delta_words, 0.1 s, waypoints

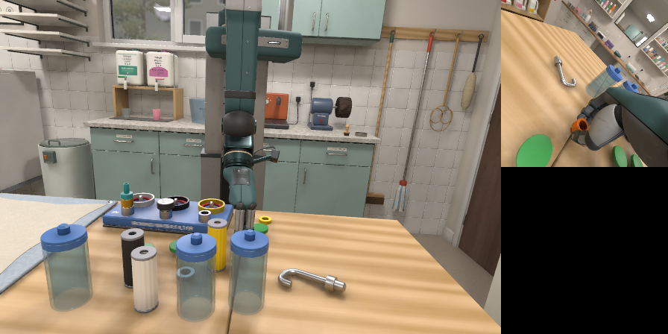R 0 293 546, 0 100 0, 6 0 -100, 18, tips 16 29 124, 21 62 126, 4 62 125. Base. Camera 325, 1 26 96, 100 -5 0

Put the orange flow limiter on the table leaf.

R right 0 open 5t500496500i500503500m500503500 B501500500
